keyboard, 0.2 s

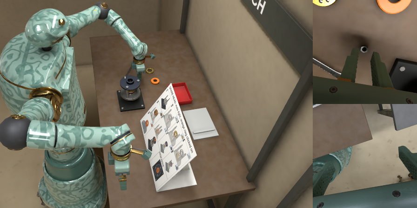R -74 971 544, 0 100 0, 11 0 -99, 110. L -46 1251 1346, 0 100 0, 21 0 -98, 22. Base. Camera 1290, 3 74 67, 100 -5 0

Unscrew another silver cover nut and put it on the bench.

L> a2 r30 s5 e10
